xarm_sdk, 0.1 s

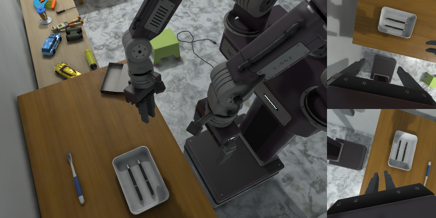R 474 -72 902, 3 22 -97, 88 45 13, 20. L 368 110 967, 0 0 -100, 0 -100 0, 110. Camera 605 312 1598, -23 -47 -85, -90 43 0
right.set_servo_cartesian([473.5, -71.9, 901.5, 172.5, -10.5, 118.3])
right.set_gripper_position(156)
left.set_servo_cartesian([368.1, 110.4, 967.5, -179.9, 0.0, 0.0])
left.set_gripper_position(850)

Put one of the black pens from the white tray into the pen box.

right.set_servo_cartesian([500.3, -36.0, 885.5, 172.0, -13.0, 108.9])
left.set_servo_cartesian([368.3, 110.4, 967.4, -180.0, 0.0, 0.0])
